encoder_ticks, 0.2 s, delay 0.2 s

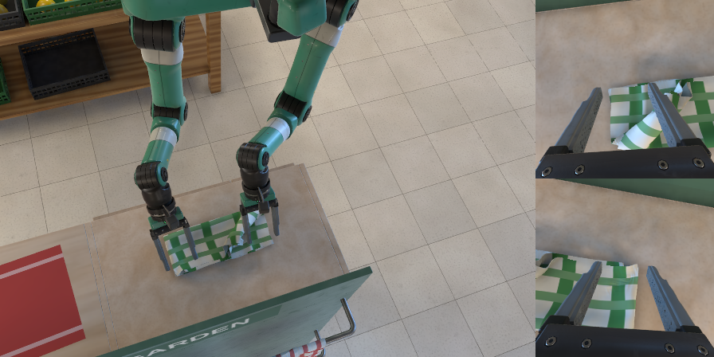R joints 20 -4 117 -161 76 -28, 381 -256 1186, 64 11 -76, 16 -99 0, 64. L joints -44 17 99 158 94 42, 370 -36 1199, 50 3 -87, 6 -100 0, 64. Torso joints 621. Base. Camera 810 -250 2488, -41 19 -89, 27 96 8
2278,1998,3378,220,2918,1733,64,1544,2244,3172,3850,3123,2522,64,621,0,0,2048

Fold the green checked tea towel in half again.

2289,2004,3336,230,2888,1711,48,1544,2245,3172,3849,3125,2522,64,621,0,0,2048
